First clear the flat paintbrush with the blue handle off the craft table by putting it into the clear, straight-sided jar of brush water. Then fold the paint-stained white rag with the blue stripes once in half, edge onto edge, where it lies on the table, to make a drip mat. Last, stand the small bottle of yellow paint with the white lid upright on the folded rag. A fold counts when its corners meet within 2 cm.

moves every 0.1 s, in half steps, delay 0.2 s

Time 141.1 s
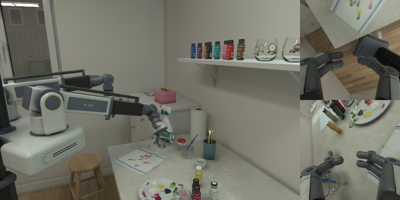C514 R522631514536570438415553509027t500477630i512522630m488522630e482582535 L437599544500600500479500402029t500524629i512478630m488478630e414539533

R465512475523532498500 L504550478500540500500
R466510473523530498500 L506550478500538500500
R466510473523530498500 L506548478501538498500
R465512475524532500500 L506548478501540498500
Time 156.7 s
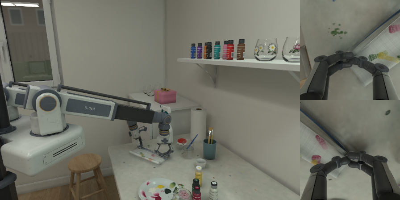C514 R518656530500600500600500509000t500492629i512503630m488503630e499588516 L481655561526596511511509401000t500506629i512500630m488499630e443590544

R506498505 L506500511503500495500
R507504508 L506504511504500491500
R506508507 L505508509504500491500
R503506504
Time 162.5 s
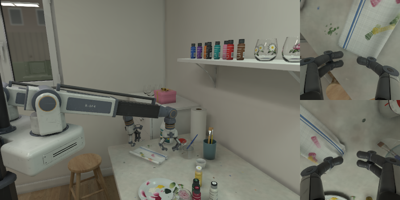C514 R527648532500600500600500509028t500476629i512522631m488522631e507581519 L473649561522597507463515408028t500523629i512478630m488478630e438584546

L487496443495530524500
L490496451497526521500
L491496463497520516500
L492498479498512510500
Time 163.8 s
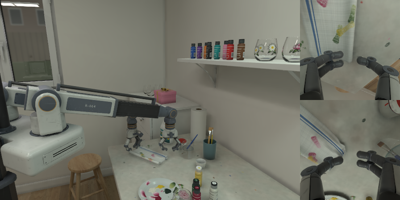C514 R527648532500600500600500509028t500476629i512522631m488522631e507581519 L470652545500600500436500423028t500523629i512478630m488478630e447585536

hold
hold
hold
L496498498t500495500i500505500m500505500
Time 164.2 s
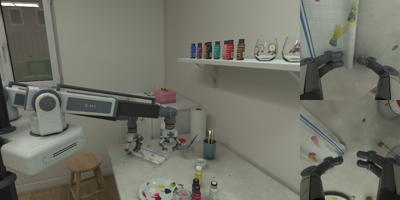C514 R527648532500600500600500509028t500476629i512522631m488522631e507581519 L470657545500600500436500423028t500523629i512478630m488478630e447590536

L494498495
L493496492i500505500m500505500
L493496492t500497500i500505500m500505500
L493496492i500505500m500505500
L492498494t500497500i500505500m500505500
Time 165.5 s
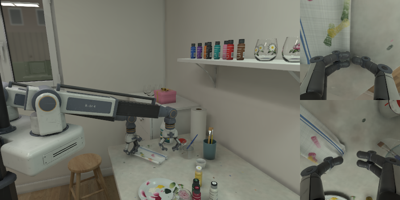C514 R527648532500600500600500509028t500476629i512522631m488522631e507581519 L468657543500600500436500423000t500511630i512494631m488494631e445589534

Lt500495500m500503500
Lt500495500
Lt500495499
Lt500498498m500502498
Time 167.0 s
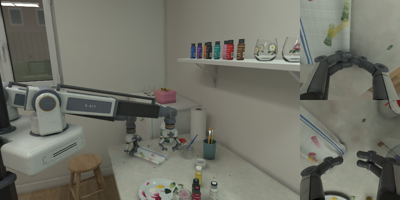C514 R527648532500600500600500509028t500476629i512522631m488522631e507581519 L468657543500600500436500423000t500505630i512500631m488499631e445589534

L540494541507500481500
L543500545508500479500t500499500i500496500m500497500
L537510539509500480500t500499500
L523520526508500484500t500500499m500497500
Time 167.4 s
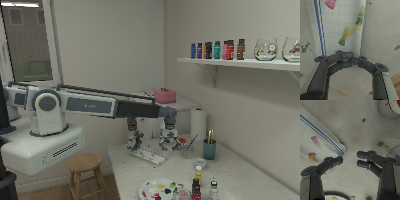C514 R527648532500600500600500509028t500476629i512522631m488522631e507581519 L474653549508600503437508423000t500505630i512500631m488499631e447586538

L512526512506500487500t500499499i500500499m500500499
L503522504i500501499
L497516501502500496500t500498499m500501499
hold
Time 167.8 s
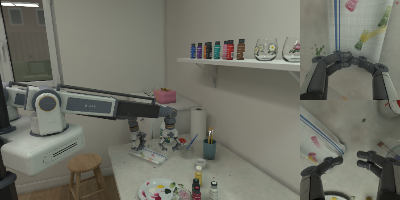C514 R527648532500600500600500509028t500476629i512522631m488522631e507581519 L480657555519598508438518424000t500505629i512496631m488496631e446591541

Lt500497499i500506499m500506499
Lt500496498i500508498m500508498
Lt500495497i500508497
hold
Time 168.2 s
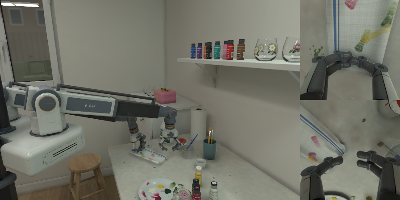C514 R527648532500600500600500509028t500476629i512522631m488522631e507581519 L481659555521597509438520424000t500505629i512497631m488497630e446593541

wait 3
L495500496
hold
L493500492499500502500
L491500491498500504500
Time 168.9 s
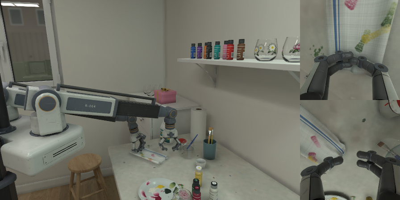C514 R527648532500600500600500509028t500476629i512522631m488522631e507581519 L480659555521597509438520424000t500505629i512499631m488500630e446592541

L491500491498500504500
L493500492498500504500
L494500493
L494500493
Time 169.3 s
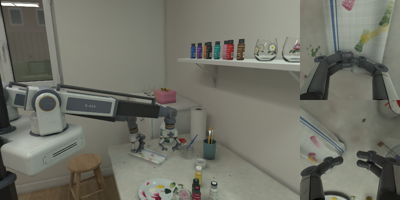C514 R527648532500600500600500509028t500476629i512522631m488522631e507581519 L479659554519598508438518424000t500505629i512499631m488500630e445592540

L495500496
hold
hold
L496484498
L496468500
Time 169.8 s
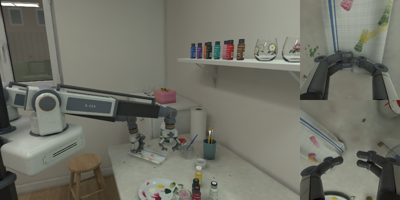C514 R527648532500600500600500509028t500476629i512522631m488522631e507581519 L479659553518598508438518424000t500505629i512499631m488500630e445592539

L490462511499500502500
L484470524498500504500
L474478541497500505500m500505497
L466484553497500505500t500501501i500497500m500496500
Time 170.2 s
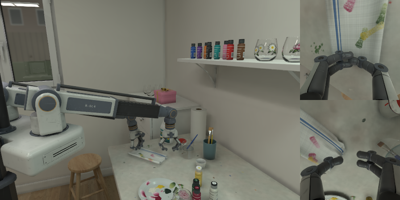C514 R527648532500600500600500509028t500476629i512522631m488522631e507581519 L478654555517598507438517424000t500505629i512499631m488500630e445588540

L461486559498500508500
L461488559498500508500
L464488554499500506500t500499499i500500499m500499499
L468490545499500506500
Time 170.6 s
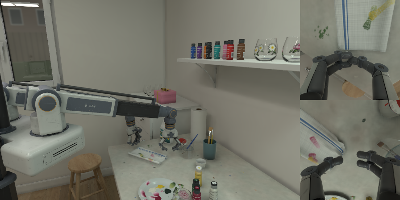C514 R527648532500600500600500509028t500476629i512522631m488522631e507581519 L471651565512599506437512423000t500505630i512496631m488497630e442585549

L480492528m500501500
Lm500501500
Lt500499500
hold
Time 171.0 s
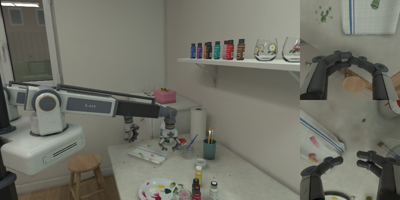C514 R527648532500600500600500509028t500476629i512522631m488522631e507581519 L466650573509599505437510423000t500505629i512496631m488497630e439584558

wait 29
Lm500499500
Lm500499500
Lm500500499
Lm500501500
hold
Lm500501500
hold
hold
hold
hold
hold
hold
hold
L494498499496490498500
L489498499492480498500
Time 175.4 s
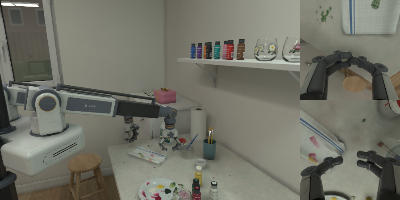C514 R527648532500600500600500509028t500476629i512522631m488522631e507581519 L466650573509599505437510423000t500504629i512496631m488496630e439584558

L485498499489470499500
L483498499487466499500
L484498497487464499500
L484498497487464500500
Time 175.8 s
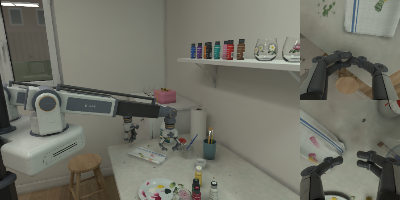C514 R527648532500600500600500509028t500476629i512522631m488522631e507581519 L464650573509600501449505414000t500504629i512496631m488496630e438584559

L483498499487464500500
L482498500487464500500
L483498499486464498500
L483498499486464498500
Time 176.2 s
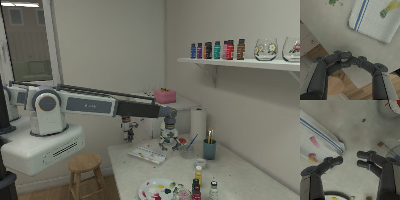C514 R527648532500600500600500509028t500476629i512522631m488522631e507581519 L461650573510599494473497404000t500504629i512496631m488496630e435584563

L483498499487464499500
L483498499487464500500
L481498498487466500500
L481498498487466500500
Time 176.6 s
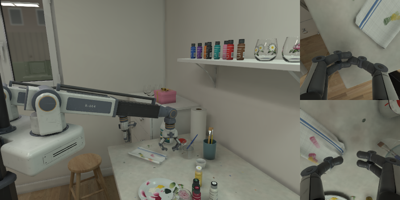C514 R527648532500600500600500509028t500476629i512522631m488522631e507581519 L458650572513598487498487401000t500504629i512496631m488496630e430584566

L483498499487464499500
L484498497487464499500
L484498497486464498500
L483498499486464498500
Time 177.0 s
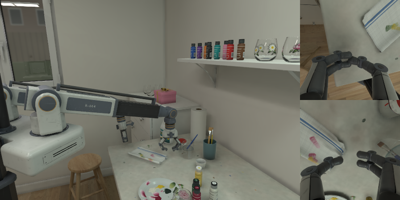C514 R527648532500600500600500509028t500476629i512522631m488522631e507581519 L455651572518597482523478405000t500504629i512496631m488496630e425585568

L482498500487464500500
L481498498487464500500
L481500498487464500500
L481500498487464499500
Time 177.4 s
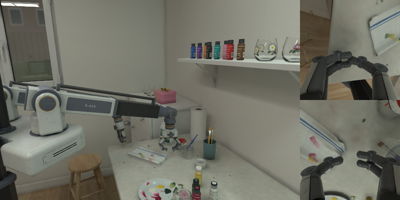C514 R527648532500600500600500509028t500476629i512522631m488522631e507581519 L452651572523595478546469417000t500504629i512496631m488496630e419586570

L484498497487466499500
L484498497487466499500
L486498498489470499500
L487498499491476500500
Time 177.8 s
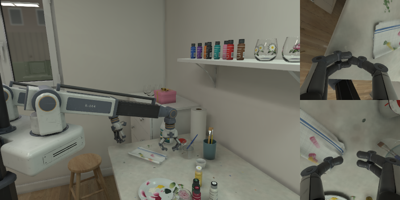C514 R527648532500600500600500509028t500476629i512522631m488522631e507581519 L449651571530592475565461434000t500504629i512496631m488496630e413588570

hold
L496498498498496499500
hold
hold
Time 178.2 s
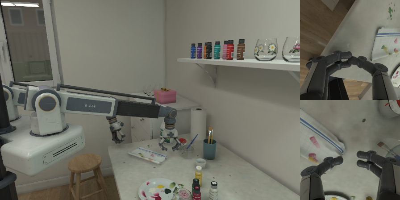C514 R527648532500600500600500509028t500476629i512522631m488522631e507581519 L447651571534591475573458446000t500504629i512496631m488496630e409588570

hold
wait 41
R497480483500502500500
R496462467503504499500
R494444453505508498500 L498496499
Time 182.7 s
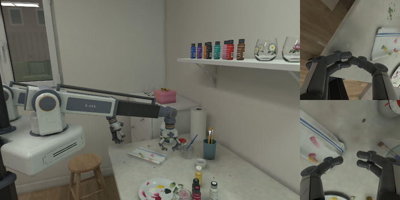C514 R527647532500600500600500509028t500476629i512522631m488522631e507581519 L447651571534591475573458446000t500504629i512496631m488496630e408589570

R492434447505508498500
R493430444505508498500
R493434444505508498500
R494444453504508500500
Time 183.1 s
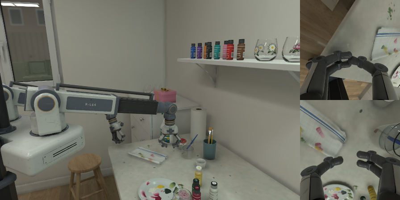C514 R526636522501600503600499504028t500477629i512522631m488522631e505572510 L447651571534591475573458446000t500504629i512496631m488496630e408589570

R495456464503506499500
R497474479
R497490492500502500500
R498496499
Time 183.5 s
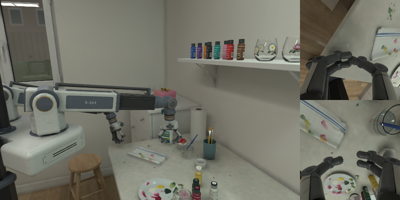C514 R526626514502600506600498499028t500477629i512522631m488522631e502563499 L447651571534591475573458446000t500504629i512496631m488496630e408589570

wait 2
Rt500498502i500502502m500502502
Rt500489511i500512511m500512511
Rt500472517i500531517m500531517
Rt500456513i500539513m500539513
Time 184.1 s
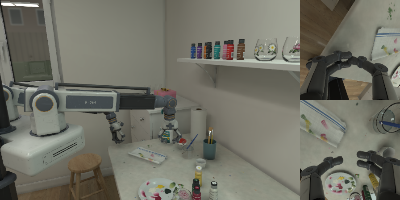C514 R526626513502600506600498499029t500476630i512523631m488523631e502562499 L447651571534591475573458446000t500504629i512496631m488496630e408589570

Rt500463505i500534505m500533505
Rt500476499i500519500m500519500
Ri500512498m500512498
Ri500506499
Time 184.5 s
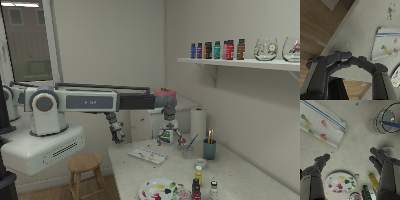C514 R526626513502600506600498499110t500435647i512562648m488562648e502562499 L447651571534591475573458446000t500504629i512496631m488496630e408589570

hold
hold
R501496494t500501500i500499500m500499500 L498494499
R510494469505508498500t500510500i500491500m500491500 L495474496
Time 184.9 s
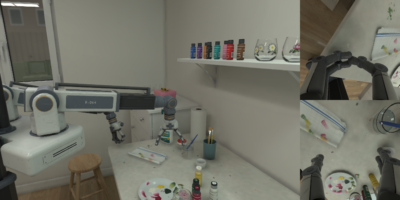C514 R526626513502600506600498499126t500425646i512574647m488573647e502562499 L447651571534591475573458446000t500504629i512496631m488496630e408589570

R522492440512518497500t500512500i500488500m500488500 L494454490
R531488411517526497500t500511500i500489500m500489500 L492440485
R536486395518528495500t500508500i500489500m500489500 L492436485
R539486390519530493500t500506500i500489500m500489500 L492436485
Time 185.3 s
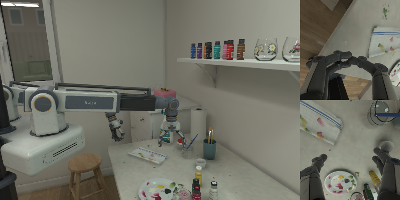C514 R529625505504599511600497491111t500435646i512563647m488563647e503562492 L446645570534591475573458446000t500504629i512496631m488496630e408585569

R539486388519532493500t500506500i500489500m500489500 L492436485
R541486389519532493500t500506500i500489500m500489500 L493436486
R541486389519532493500t500507500i500489500m500489500 L493438488
R540488391518530495500t500508500i500489500m500489500 L493442488
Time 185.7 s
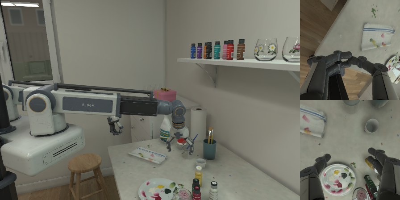C514 R538623483511597523595496469090t500443646i512551647m488550647e506561468 L445633567534591475573458446000t500504629i512496631m488496630e406574566

R537488394518530495500t500508500i500496500m500495500 L493448488
R533488407516526494500t500509500i500496500m500496500 L494466493
R525490428513520495500t500509500
R512494459507512499500t500499499m500497499
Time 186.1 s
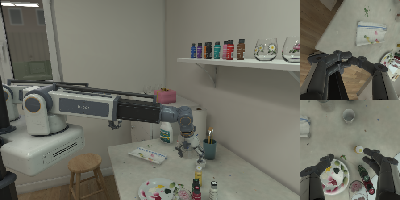C514 R547621461520592532586499449070t500453646i512541647m488540647e509561445 L444622564534591475573458446000t500504629i512496631m488496630e404564563

R502496486t500505499i500492499m500493499
R498496499t500501500i500499500m500499500
Rt500509499i500495499m500496500
Rt500502500i500503500m500503500
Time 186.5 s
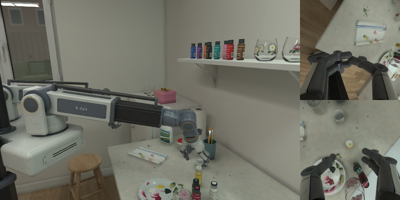C514 R549620454524591535582501443060t500458645i512536647m488535646e510562435 L444621564534591475573458446000t500504629i512496631m488496630e404563563

Rm500503500
hold
R497496501
hold
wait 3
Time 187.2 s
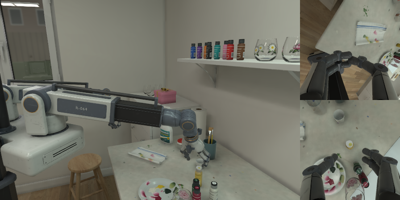C514 R549620454524591535582501443059t500461645i512538647m488538646e510562435 L444621564534591475573458446000t500504629i512496631m488496630e404563563

hold
R502522510
R505550518
R509570524
R510574525
R510568525
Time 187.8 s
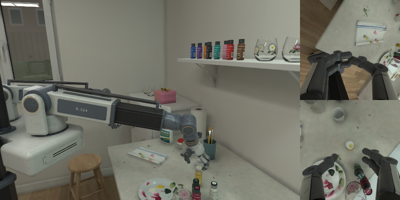C514 R550627457523591535582501443059t500461645i512538647m488538646e511566437 L444621564534591475573458446000t500504629i512496631m488496630e404563563

R510558520
R509548518499500497500
R507540514
R503522508
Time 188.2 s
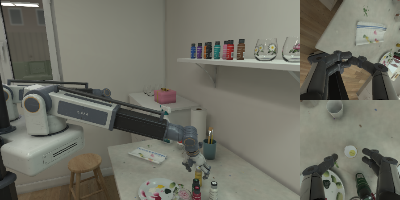C514 R553641461523591535582501443059t500461645i512538647m488538646e514578441 L444621564534591475573458446000t500504629i512496631m488496630e404563563

R501506503
hold
hold
hold
hold
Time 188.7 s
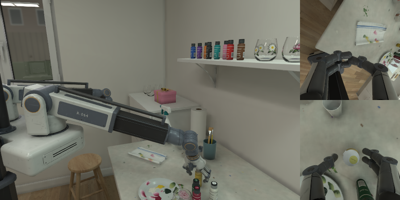C514 R554645463524591535582500443059t500461645i512538647m488538646e515583443 L444621564534591475573458446000t500504629i512496631m488496630e404563563

hold
R499496497
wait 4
Rt500502500i500498500m500499500
Rt500505500i500495500m500495500
hold
Rt500505500i500495500m500495500
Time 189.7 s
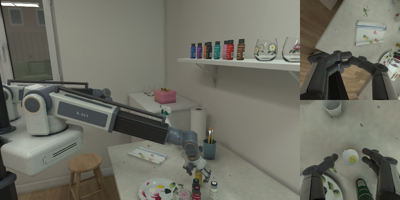C514 R554645463524591535582500443058t500462645i512537647m488537646e515583442 L444621564534591475573458446000t500504629i512496631m488496630e404563563

Rt500505500i500495500m500495500
Rt500505500i500495500m500495500
Rt500505500i500495500m500495500
Rt500505500i500495500m500495500
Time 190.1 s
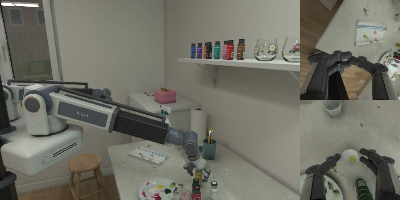C514 R554645463524591535582500443045t500468646i512531647m488531646e515583442 L444621564534591475573458446000t500504629i512496631m488496630e404563563

Rt500505500i500495500m500495500
Rt500505500i500495500m500495500
Rt500505500i500495500m500495500
Rt500505500i500495500m500495500
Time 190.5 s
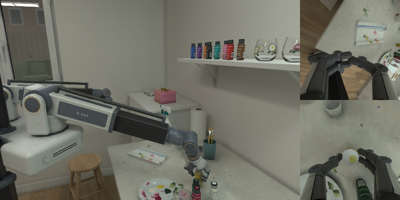C514 R554645463524591535582500443034t500474646i512525647m488525646e515583442 L444621564534591475573458446000t500504629i512496631m488496630e404563563

Rt500505500i500498500m500495500
Rt500501500m500499500
Rt500507497i500494498m500495498
Rt500512495i500490497m500492497
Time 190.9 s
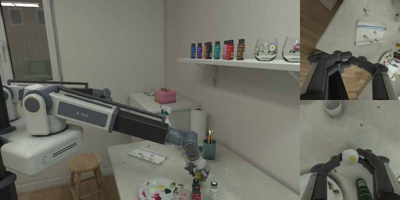C514 R554645463524591535582500443027t500478646i512523647m488522647e515583442 L444621564534591475573458446000t500504629i512496631m488496630e404563563

R498496499
R496474498i500490497m500492498
R496446500
R479434521
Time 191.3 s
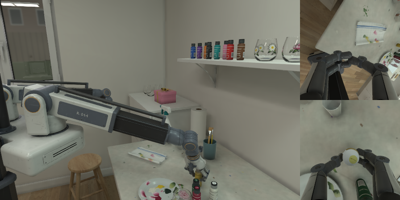C514 R554645463524591535582500443025t500479645i512522647m488521646e515583442 L444621564534591475573458446000t500504629i512496631m488496630e404563563

R456442550
R437458572
R430476584500498500500
R428490588
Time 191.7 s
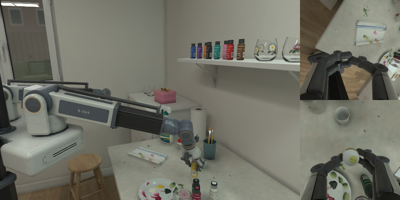C514 R549634469524591535582500443025t500479645i512522647m488521646e511574446 L444621564534591475573458446000t500504629i512496631m488496630e404563563

R428496588
R428498588502498501500
R428500588
R428500588500498500500
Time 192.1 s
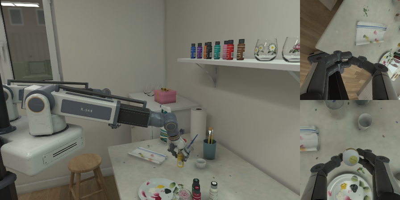C514 R534632487524591534582500443025t500479645i512522647m488521646e497571460 L444621564534591475573458446000t500504629i512496631m488496630e404563563

R428500588
R430498588
R428500588502498501500
R428500588
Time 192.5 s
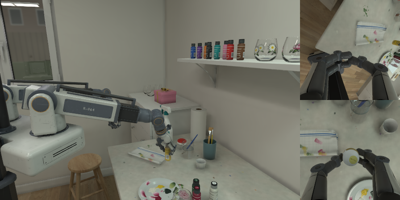C514 R519633505524591535583500444025t500479645i512522647m488521646e483571474 L443621564534591475573458446000t500504629i512496631m488496630e404563563

R429500586500498500500t500511496i500489497m500491497
R429498586500498500500i500490497m500492497
R429498586
R437500577t500511497m500492498
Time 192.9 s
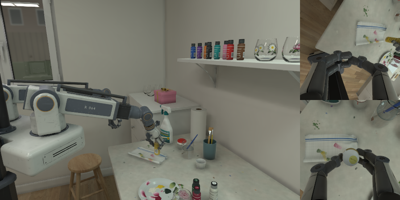C514 R505633523523591535584500445025t500479645i512522647m488521646e471571488 L443621564534591475573458446000t500504629i512496631m488496630e404563563

R449500562502498501500
R469498538
R486496516
Rt500511496
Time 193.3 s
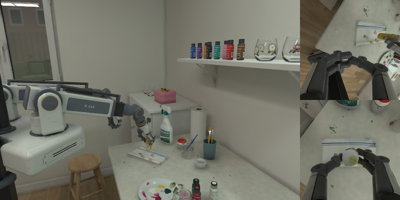C514 R493634538523591535584500446025t500479645i512522647m488521646e461571500 L443621565534591475573458446000t500504629i512496631m488496630e404563563

hold
hold
hold
hold
hold
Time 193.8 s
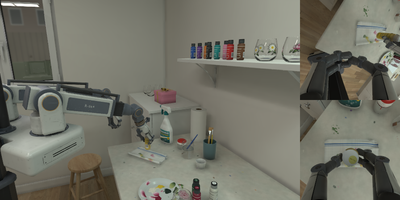C514 R492634539523591536584500446025t500479645i512522647m488521646e460571502 L443621565534591475573458446000t500504629i512496631m488496630e404563563

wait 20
R498520499
R498540499
R498542499
R498530499t500512496i500489497m500491497
R496522498t500511496i500490497m500492497
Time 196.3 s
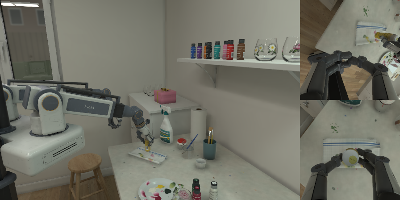C514 R492638539522591536584500446025t500479645i512522647m488521646e460575502 L443621564534591475573458446000t500504629i512496631m488496630e404563563

R498518499
R498510499
hold
hold
